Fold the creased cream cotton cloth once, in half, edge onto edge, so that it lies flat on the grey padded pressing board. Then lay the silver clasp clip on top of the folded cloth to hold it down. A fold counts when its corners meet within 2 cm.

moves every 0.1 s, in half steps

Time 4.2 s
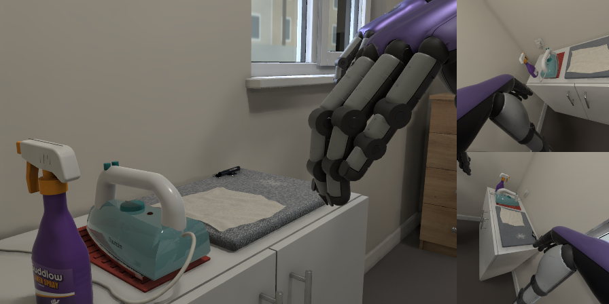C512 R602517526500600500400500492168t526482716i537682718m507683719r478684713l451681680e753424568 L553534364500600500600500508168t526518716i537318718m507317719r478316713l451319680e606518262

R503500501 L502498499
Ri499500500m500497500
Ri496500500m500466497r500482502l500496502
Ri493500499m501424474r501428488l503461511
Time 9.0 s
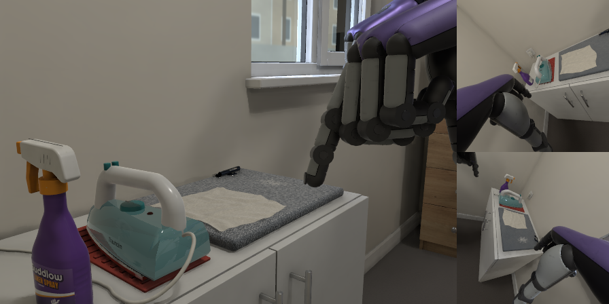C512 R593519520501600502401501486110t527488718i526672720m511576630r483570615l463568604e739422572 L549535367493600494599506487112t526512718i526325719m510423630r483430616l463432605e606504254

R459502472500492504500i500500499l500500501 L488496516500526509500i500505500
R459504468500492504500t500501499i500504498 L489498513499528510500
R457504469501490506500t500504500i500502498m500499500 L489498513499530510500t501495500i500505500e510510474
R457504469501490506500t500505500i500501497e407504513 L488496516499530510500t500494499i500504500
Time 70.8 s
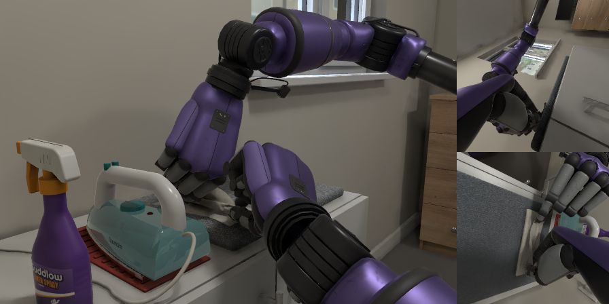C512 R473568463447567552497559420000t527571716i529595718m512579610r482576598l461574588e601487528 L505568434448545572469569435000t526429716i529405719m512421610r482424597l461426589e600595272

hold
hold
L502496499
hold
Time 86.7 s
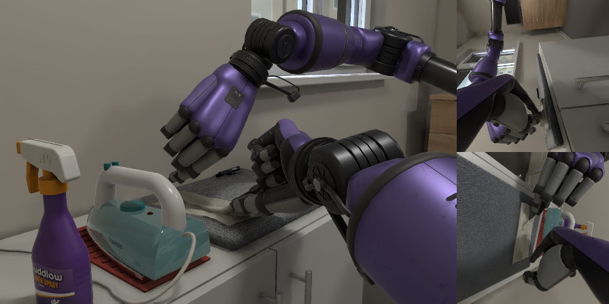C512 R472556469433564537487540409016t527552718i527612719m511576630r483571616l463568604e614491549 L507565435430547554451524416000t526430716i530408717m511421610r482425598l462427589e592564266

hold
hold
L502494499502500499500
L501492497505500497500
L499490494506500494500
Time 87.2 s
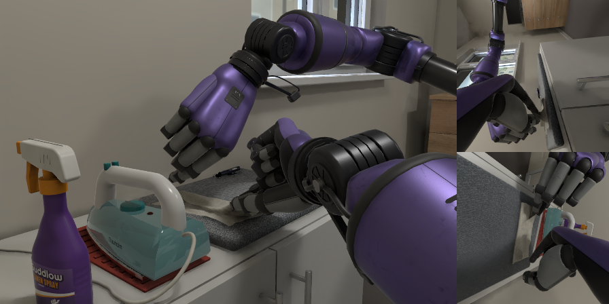C512 R472556469433564537487540409016t527552718i527612719m511576630r483571616l463568604e614491549 L507564435431547555452526416000t526430716i530408717m511421610r482425598l462427589e592565266

L498488492508500493500
L496486493510500492500
L496492493509500491500
L495494491510500490500e505532509
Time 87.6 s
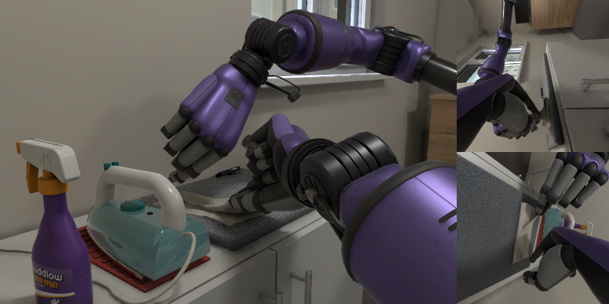C512 R472556469433564537487540409016t527552718i527612719m511576630r483571616l463568604e614491549 L505563433434548558453534418000t526430716i530408717m511421610r482425598l462427589e593569266

L495494491511500491500
L494494490511500491500
L496496489511500491500
L497498490508498493500
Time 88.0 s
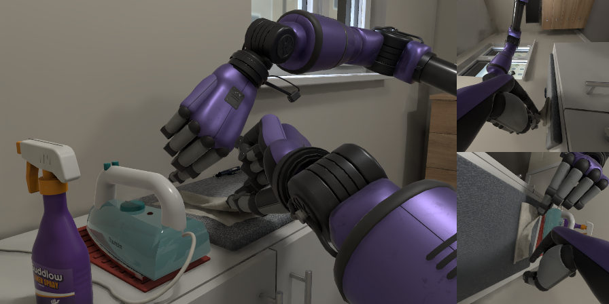C512 R472556469433564537487540409016t527552718i527612719m511576630r483571616l463568604e614491549 L504562431438548562456544422000t526430716i530408717m511421610r482425598l462427589e594574265

L498500492
L499500494502500499500
L501500493
hold
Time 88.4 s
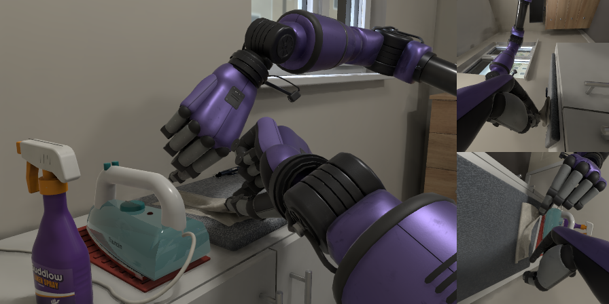C512 R472556469433564537487540409016t527552718i527612719m511576630r483571616l463568604e614491549 L503562429439548563457546423000t526430716i530408717m511421610r482425598l462427589e595576265

hold
hold
hold
hold
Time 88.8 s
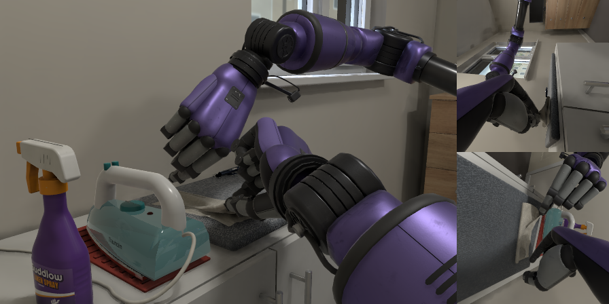C512 R472556469433564537487540409016t527552718i527612719m511576630r483571616l463568604e614491549 L503562429438548563457546422000t526430716i530408717m511421610r482425598l462427589e595576265

R504498500496502497500
R503496498492506498500t499498500i499501500
R505494497488508495500 L504496503498498501500
R507496496485508494500t500498500i500502500
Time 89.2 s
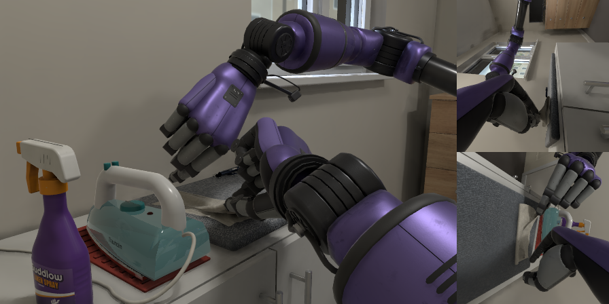C512 R472556469436568536485535408018t526550718i527612719m511576630r483571616l463568604e614491549 L503562429438548562457546422000t526430716i530408717m511421610r482425598l462427589e595575264

R507494496484510493500i500502500 L505496502498500501500
R509496495483512494500t500499500 L505498502
R510496492480512493500t500499500i499502500e481524495 L505496502499500503500
R510496494479512491500t500498500i499502500 L505496502497500504500
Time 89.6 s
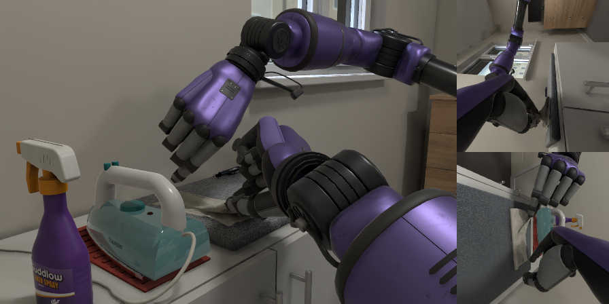C512 R474556467442575533480526406019t526549718i527614719m511576630r483571616l463568604e615493551 L504562430438548562457545422000t526430716i530408717m511421610r482425598l462427589e594575264

R510494494476514490500 L504496503
R510496490475516489500t500498500i500503500 L503498501498500501500
R513494490474516490500i500502500 L504498503498500501500
R515494489474516490500t500498500i500503500 L506496503497500502500
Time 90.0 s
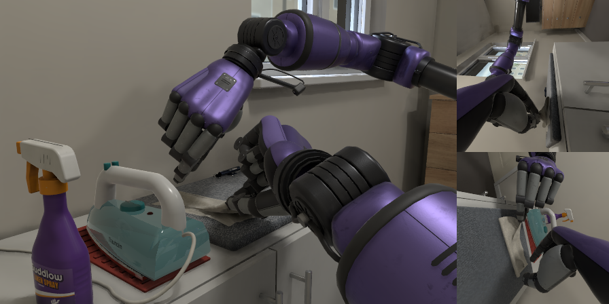C512 R476556465453585523469509405023t526547718i527616719m511576630r483571616l463568604e615495553 L504562430437548561456543421000t526430716i530408717m511421609r482425598l462427589e594573264

R516494491474516490500 L506494503
R516494487471516489500t500498500i499502500 L506494503499500503500
R517498486471518489500 L504496503499500503500
R516502489471518489500t501498500i500502500 L504496503497500502500
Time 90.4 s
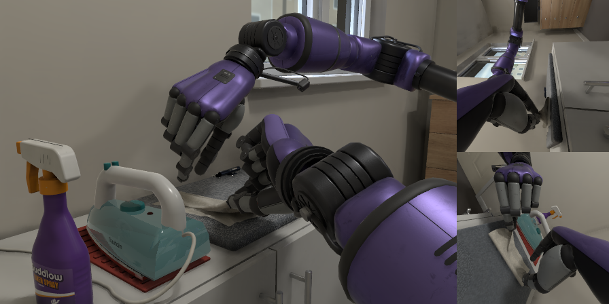C512 R480556462463592510457493410026t526545718i526618719m511576630r483571616l463568604e617498556 L505562431436548560455541420000t526430716i530408717m511421610r482425598l462427589e594572264

R518500488471518489500 L506494503497500502500
R520500487470516487500t500498500i500503500 L506496503
R521500484470516487500 L506498503498500501500
R518504483471516489500 L504498503497500504500
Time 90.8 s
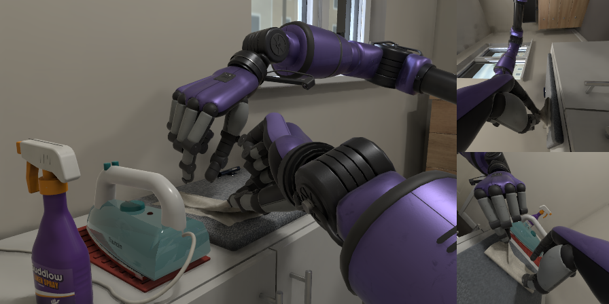C512 R484557457472596493444479420029t526543718i527621719m511576630r483571616l463568604e621502560 L505561431436548559455539420000t526430716i530408717m511421610r482425598l462427589e593571264

R521502484473518488500e496530509 L505496502
R523498485473516488500 L505496502
R523498485474514490500 L505496502498500501500
R522502486476514490500 L505498502497500502500
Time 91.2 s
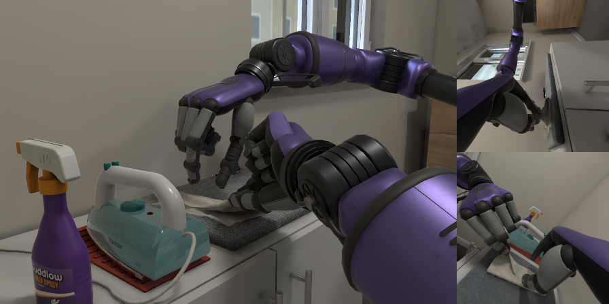C512 R489557453479595477432469433030t526543718i527621719m511576630r483571616l463568604e624506565 L506561432435548559454537419000t526430716i530408717m511421609r482425598l462427589e593570264

R521504484483510494500
R520502482491506496500 L505496502498500501500
R521500479 L505496502498500501500
R520500482 L505496502499500503500
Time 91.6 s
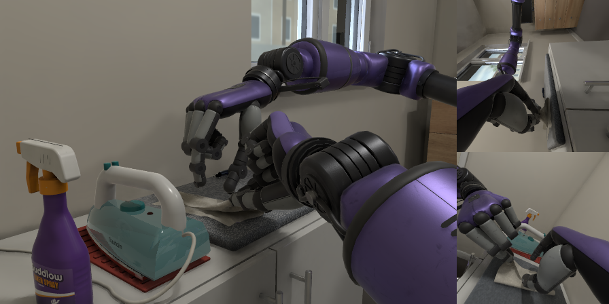C512 R493558449481593470427466440030t526543718i527621719m511576630r483571616l463568604e627506567 L506561432434548558454535419000t526430716i530408717m511421610r482425598l462427589e593568264

R517498486 L505496502499500503500
R516498487
R514500488 L503498501498500501500
R511500491
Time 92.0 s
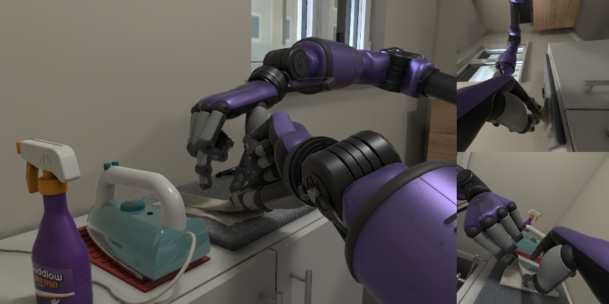C512 R496559446481594470428466440030t526543718i527621719m511576630r483571616l463568604e627505567 L506561432434548558453534418000t526430716i530408717m511421610r482425598l462427589e593568264

R509498495 L504496503
hold
hold
L502498499
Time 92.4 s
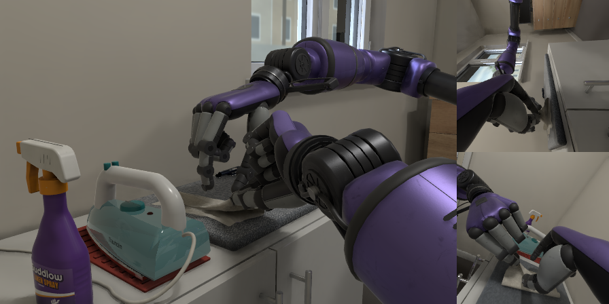C512 R496559445481594470428466440030t526543718i527621719m511576630r483571616l463568604e628504567 L506561432434548558453534418000t526430716i530408717m511421610r482425598l462427589e593568265

R502498499
hold
hold
R502496499
hold
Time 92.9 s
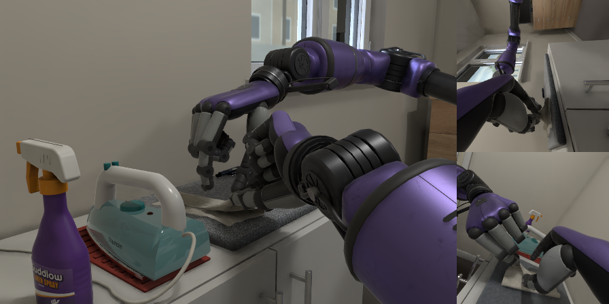C512 R496559445481594470428466440030t526543718i527621719m511576630r483571616l463568604e627504567 L506561432434548558453534418000t526430716i530408717m511421610r482425598l462427589e593568265

hold
hold
R504502500
R505508497
R507510496
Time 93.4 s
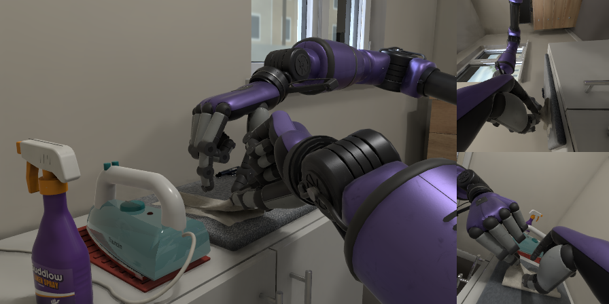C512 R496560445481594470428466440030t526543718i527621719m511576630r483571616l463568604e627504567 L506561432434548558453534418000t526430716i530408717m511421609r482425598l462427589e593568265

R507508496
R506506499
R506508499
R503510498
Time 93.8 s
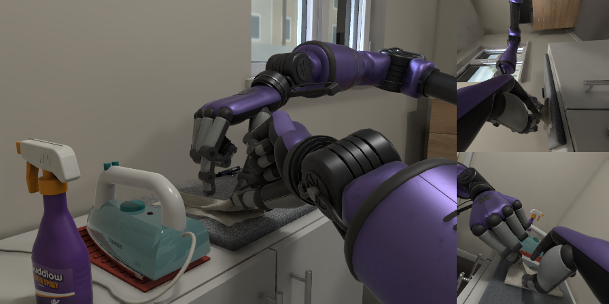C512 R497562444481594470428466440030t526543718i527621719m511576630r483571616l463568604e628505567 L506561432434548558453534418000t526430716i530408717m511421610r482425598l461427589e593568265

R503510498
R503508496
R502506495
R500504491
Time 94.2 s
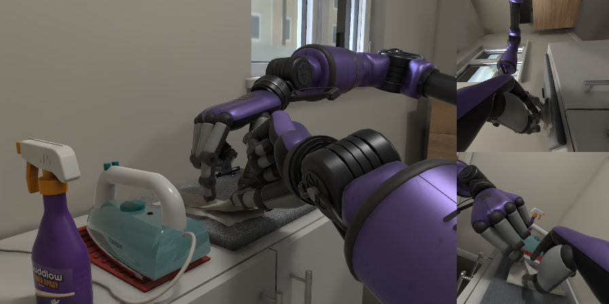C512 R497564443481594470428466440030t526543718i527621719m511576630r483571616l463568604e627505567 L506561432434548558453534418000t526430716i530408717m511421610r482425598l461427589e593568265

R498504488
R494500490
R492498490
R492496493
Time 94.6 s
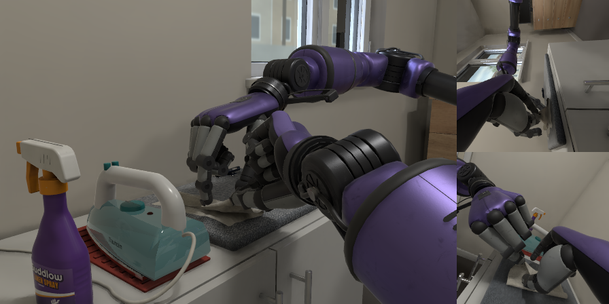C512 R495565441481594470428467440030t526543718i527621719m511576630r483571616l463568604e625504565 L506561432434548558453534418000t526430716i530408717m511421610r482425598l462427589e593568265

R493498492
R493498492
R492496493
R492496493
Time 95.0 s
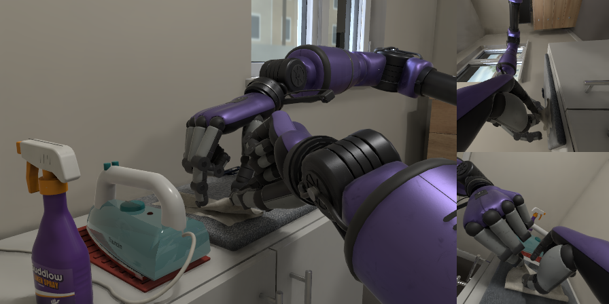C512 R493565440482594470428467440030t526543718i527621719m511576630r483571616l463568604e623504563 L506561432434548558453534418000t526430716i530408717m511421610r482425598l461427589e593568265

R493498495
R494500497
R493498499498500501500
R493498499
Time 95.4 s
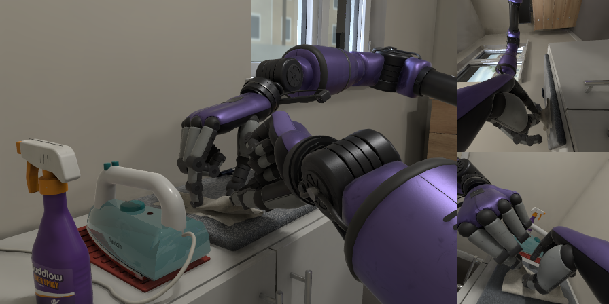C512 R491565439482594470428467439030t526543718i527621719m511576630r483571616l463568604e621504562 L506561432434548558453534418000t526430716i530408717m511421610r482425598l462427589e593568265

R493498499
hold
hold
hold
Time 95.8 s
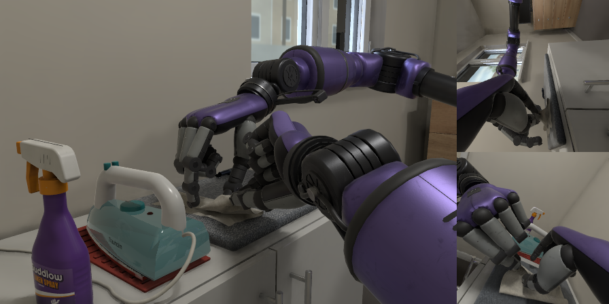C512 R490565439482594470428466440030t526543718i527621719m511576630r483571616l463568604e620504562 L506561432434548558453534418000t526430716i530408717m511421610r482425598l462427589e593568265

hold
hold
R502498499
R497498502
R492498502501500502500t500501500i500501500
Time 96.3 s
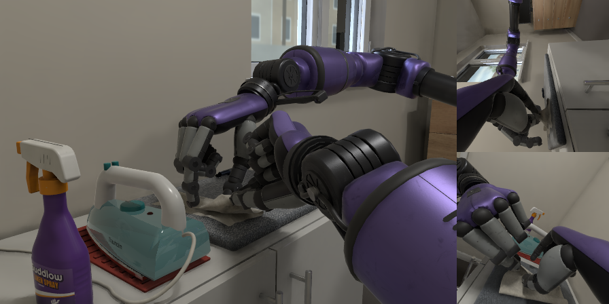C512 R489565439481593470428466440030t526543718i527621719m511576630r483571616l463568604e620504562 L506561432434548558453534418000t526430716i530408717m511421610r482425598l461427589e593568265

R490498503i500499500
R492498502503502501500i500501500
R493498504504502503500t500504500i500497500m499500499r500500499l500500499
R493498504502502503500t500501500i499498500m499500500r500499500l501500500
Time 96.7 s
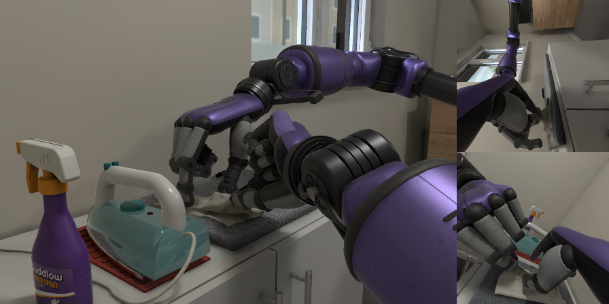C512 R487565440480594471428467439028t526545718i527621719m511576629r483571615l463568604e619504560 L506561432434548558453534418000t526430716i530408717m511421610r482425598l462427589e593568265

R492498507502502503500t500503499i500497499r500500499l500500499
R492498507502502503500t500499500i500499500m500500501r500500501l500500501
R493498504504502503500
R493498504505502504500l501500500
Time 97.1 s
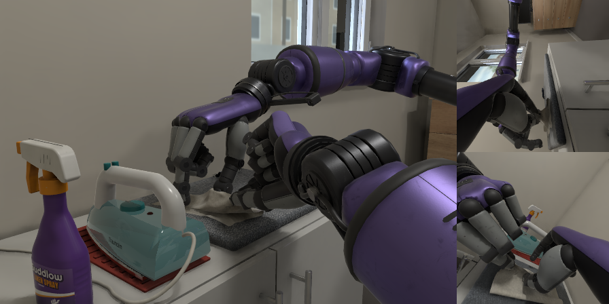C512 R484565441478594473428466440026t527546717i527620719m511576630r483570616l462568605e619503560 L506561432434548558453534418000t526430716i530408717m511421610r482425598l462427589e593568265

R493498504505502504500t500503500i500498500m500500499r500500499
R494498506505502504500t500501500i499498500m500501500r500500499
R494498506505502504500t500503499i500497499m500501500r500500499l500500499
R494498506505502504500t499499500i499499500m500500501r500500501l500500501
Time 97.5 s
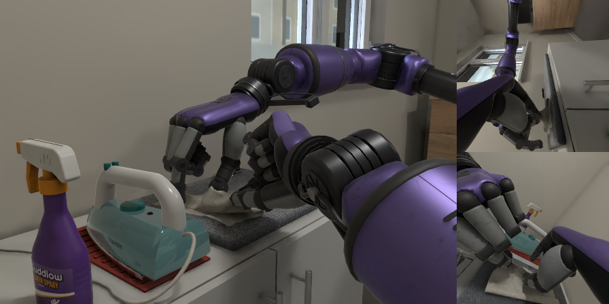C512 R482565442476594477428466440023t527547717i527618719m511576629r483570615l463568604e619501559 L506561432434548558453534418000t526430716i530408717m511421610r482425598l461427589e593568265

R494498506505502504500m500500501r500500501l500500501
R494498506505502504500t500498501
R495498507505504504500
R497498506506504506500t500501500
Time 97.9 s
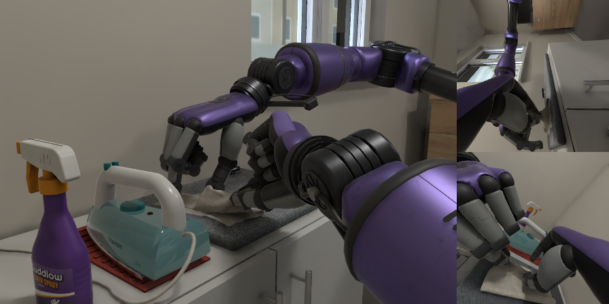C512 R480566444473594480428466440025t526546718i526619720m511576630r483570616l463568605e619499558 L506561432434548558453534418000t526430716i530408717m511421610r482425598l461427589e593568265

R498498505506502506500t500501500i500498500e480506484
R497496504505502504500
hold
R501496502
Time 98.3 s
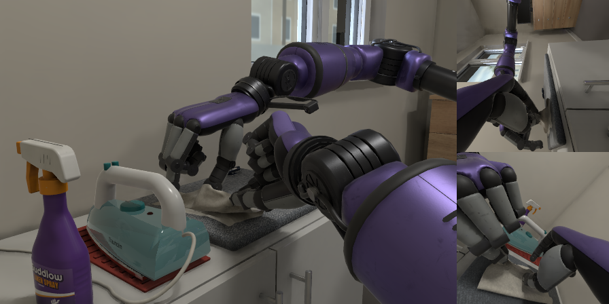C512 R479566445470594483428466440024t526547718i527618720m511576630r483570616l463568605e619498558 L506561432434548558453534418000t526430716i530408717m511421610r482425598l462427589e593568265

hold
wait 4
R504498500
hold
hold
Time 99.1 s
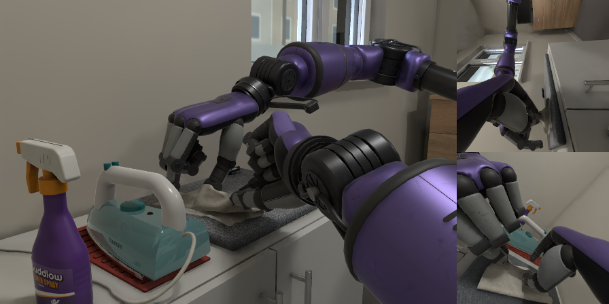C512 R479566445470594483428466440024t526547718i527618720m511576630r483570616l463568605e619498558 L506561432434548558453534418000t526430716i530408717m511421610r482425598l461427589e593568265

hold
R499498503503500501500
R496498505504500503500
R494498506504502503500
R494500506504502503500
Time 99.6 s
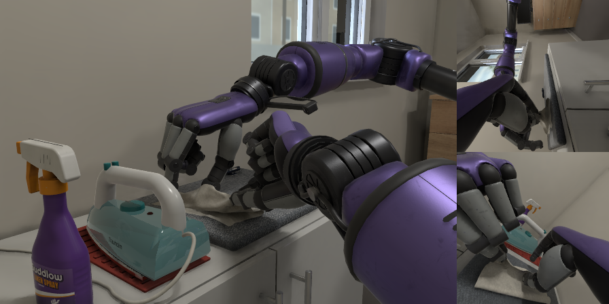C512 R478566446469594485428466440024t526547718i527618720m511576630r483570616l463568605e619498557 L506561432434548558453534418000t526430716i530408717m511421610r482425598l462427589e593568265

R492498507506502503500
R493498508506502503500t500501500i500499500
R492498507506502503500t500504499i500495499m500500499r500500498l500500498
R493498508505502504500t500508498i500492498m500499494r500500495l501501495
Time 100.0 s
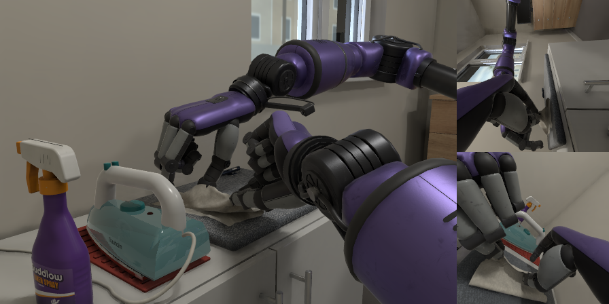C512 R475566448467594489428467439022t526548718i527616719m511576629r483570616l463568604e618496556 L506561432434548558453534418000t526430716i530408717m511421609r482425598l461427589e593568265

R493498508505502504500t500499500i499500500m500500501r499500500l501500500
R492498511506502503500t500501500i500499500m500501502r500500501l500500501
R491498509506502503500t500497501i500503501m499501504r500500503l500500503
R492498507506502503500i500501500l500500501
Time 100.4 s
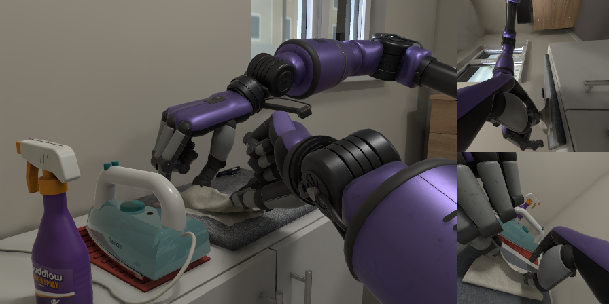C512 R473566451465593493427468439018t526550717i527614719m511576629r483570615l463569604e618495555 L506561432434548558453534418000t526430716i530408717m511421610r482425598l462427589e593568265

R492500507505504504500i499500500
R491498505505504504500
R490500508506502503500
R491500509506502503500i500501500
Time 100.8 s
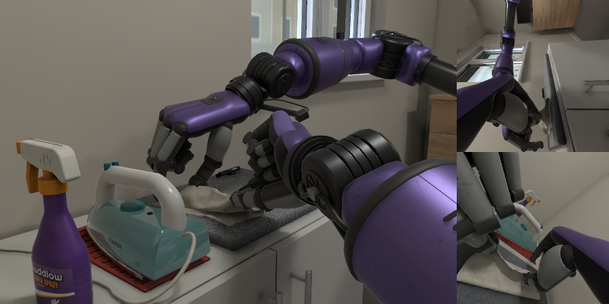C512 R470566453463593498427469439020t526549718i527615719m511576630r483570616l463568604e617493553 L506561432434548558453534418000t526430716i530408717m511421610r482425598l461427589e593568265

R493500508505502504500t500504499i500497499m500500499r500500499l501500499
R492500507505502504500t500507499i500493499m500500495r500500495l501501496
R491500505505500504500t501511498i501490498m500499494r500500495l501501495
R494498506504500503500t501510498i501490498m500500494r500500495l501501496
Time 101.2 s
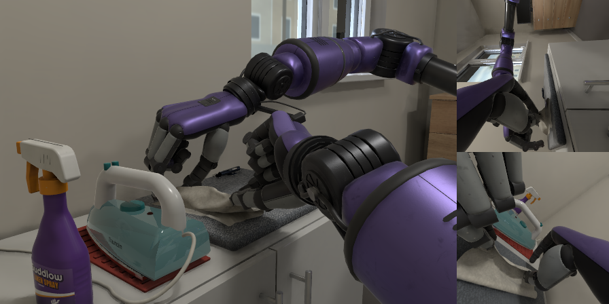C512 R468567454461592501427469439012t527555717i527610719m511576626r483570612l463569601e616492552 L506561432434548558453534418000t526430716i530408717m511421610r482425598l462427589e593568265

Rt500493501i499505501m500500504r500500504l500500503
Rt499490502m500500504r500500504l500499503
Rm500500504r500500504l500499503
Rm500501503l500499502
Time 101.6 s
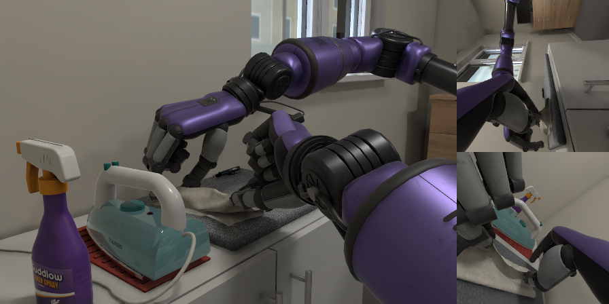C512 R467566455460592502427469439017t526551717i527613719m511576628r483570614l463569603e616492552 L506561432434548558453534418000t526430716i530408717m511421610r482425598l462427589e593568265

hold
Rt500499500
hold
R501498502503500501500t500503500i500498500m500500499l501500499
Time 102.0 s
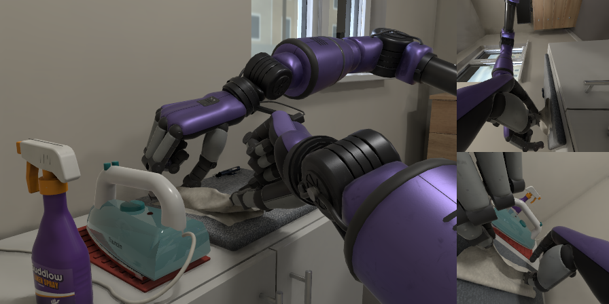C512 R467566455460592502427470439018t526551717i527614719m511576630r483570615l463568604e616492552 L506561432434548558453534418000t526430716i530408717m511421610r482425598l462427589e593568265

R497498504504502500500t500506499i500495499m500500495r500501496l501501496
R495498503504502500500t501509498i501491498m500499494r500500495l501501495
R495496503504500500500t500498500i499500500m499500502r500500502l500500502
R494498506506500499500t499497501i499502501m499500504r500500503l500499503
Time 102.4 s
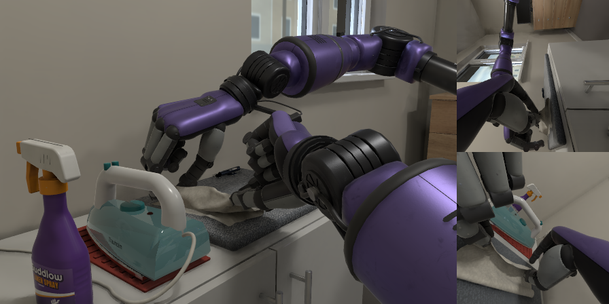C512 R466566456461592505427472438011t527555716i527610719m511576628r483570614l463568603e615491550 L506561432434548558453534418000t526430716i530408717m511421610r482425598l462427589e593568265

R493498508506502499500t499495501i499503501m500501504r500500503l500500503
R494498506506502499500t500500501i500499500m500501501
R495496503506502499500t500500501i499500500
R495496503507500501500t500502500i500498500
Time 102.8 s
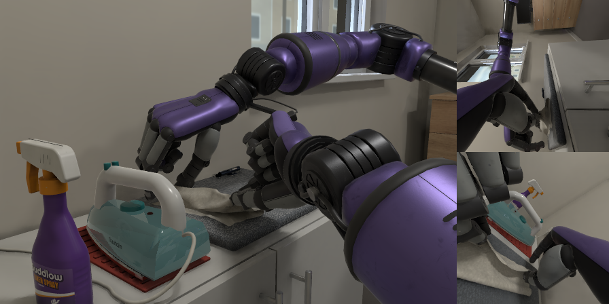C512 R464567457462592510426476438014t526553718i527611719m511576629r483570615l463569604e613489547 L506561432434548558453534418000t526430716i530408717m511421610r482425598l461427589e593568265

R496496505507500501500i499500500m500500501
R497498506506502499500t500503499i500498499
R497496504504502500500t500506499i500495499m500500497r500501497l500500498
R498496501504500500500t501509498i501491498m500499494r500500495l501501495
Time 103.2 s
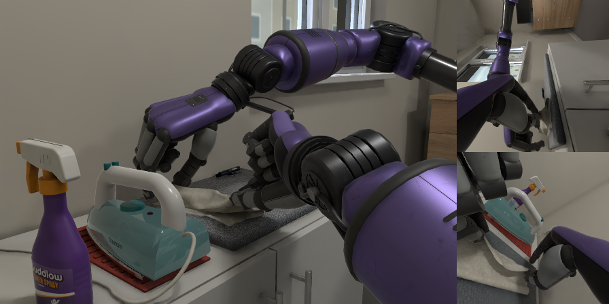C512 R463566459463592514425479437007t526559717i527607719m511576628r483570613l463569603e612488545 L506561432434548558453534418000t526430716i530408717m511421610r482425598l462427589e593568265

R501496502503500501500t501512497i502489497m500499494r500500495
Rt499494501i499504501m499500504r500500504l500500503
Rm499500504r500500504l500499503
Rt499491502m500500504r500500504l500500503
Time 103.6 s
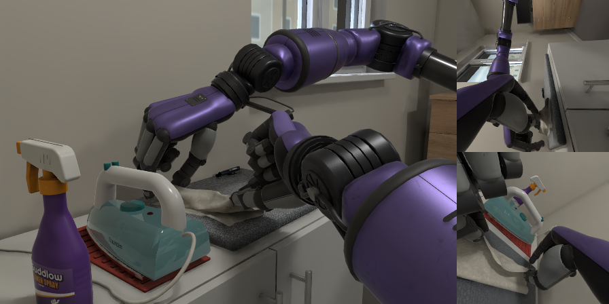C512 R462566459463592514425480437010t526556717i527608719m511576628r483570614l463569603e612487544 L506561432434548558453534418000t526430716i530408717m511421610r482425598l461427589e593568265

Rm500501502l500500501
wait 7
R504498500
R508498498
R510496497
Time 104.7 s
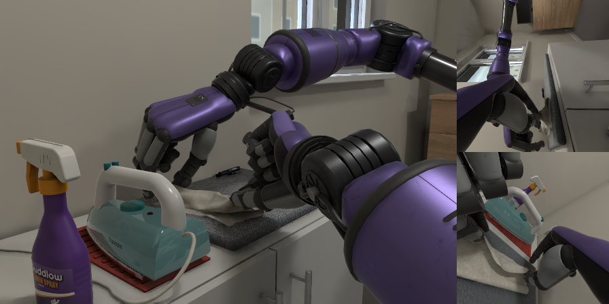C512 R463566459463592514425480437012t526555717i527609719m511576630r483570615l462569604e612487544 L506561432434548558453534418000t526430716i530408717m511421610r482425598l461427589e593568265

R511496496
R513496495
R512498493
R511496491
